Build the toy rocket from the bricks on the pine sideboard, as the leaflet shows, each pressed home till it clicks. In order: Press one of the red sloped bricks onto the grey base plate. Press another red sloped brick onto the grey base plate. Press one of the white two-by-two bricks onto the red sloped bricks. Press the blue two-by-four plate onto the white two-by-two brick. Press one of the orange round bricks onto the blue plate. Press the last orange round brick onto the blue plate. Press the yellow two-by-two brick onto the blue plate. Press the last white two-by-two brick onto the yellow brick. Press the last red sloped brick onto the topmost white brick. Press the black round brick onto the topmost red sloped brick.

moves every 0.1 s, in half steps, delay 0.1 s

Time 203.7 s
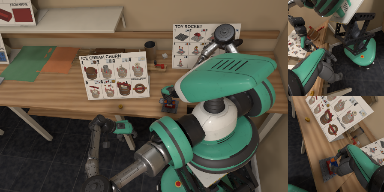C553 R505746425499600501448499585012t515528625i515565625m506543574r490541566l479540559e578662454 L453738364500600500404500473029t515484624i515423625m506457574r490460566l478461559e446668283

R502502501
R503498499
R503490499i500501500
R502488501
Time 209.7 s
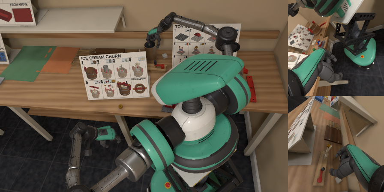C553 R489714515492599488413499549029t515517625i515577625m506543574r490541566l479540559e583673463 L432738357500600500406500465029t515484624i515423625m506457574r490460566l478461559e432668276

R561500504498504499500 B510514510
R562498505498504499500e548496487 B511515510
R561498504501504498500 B511514511
R562498505501504498500 B511514511
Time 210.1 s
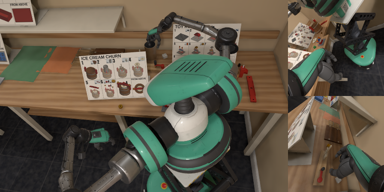C553 R489715515492599488413499549029t515517625i515577625m506543574r490541566l479540559e583674462 L424738354500600500407500462029t515484624i515423625m506457574r490460566l478461559e427668273

R562500505498504499500 B511515511
R564500506498504499500 B511515511
R562500505500504500500 B511515511
R562498505500504500500 B511515511
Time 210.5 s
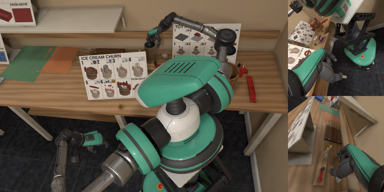C553 R489715515493599488413500549029t515517625i515577625m506543574r490541566l479540559e582675461 L417738351500600500409500459029t515484624i515423625m506457574r490460566l478461559e422668270

R564500506500504500500 B511515511
R562498505500504500500 B511514511
R562500505500504500500 B511515511
R562500505498504499500 B511515511
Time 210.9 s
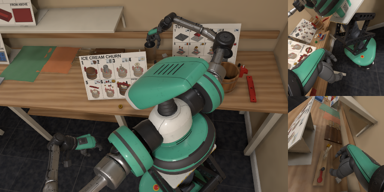C553 R489715515493599488413499549029t515517625i515577625m506543574r490541566l479540559e580677459 L409738347500600500410500456029t515484624i515423625m506457574r490460566l478461559e417668266

R561500504498504499500 B511515511
R561498504500504500500 B511514511
R560500506500504500500 B511514510
R558500505500504500500 B510513510
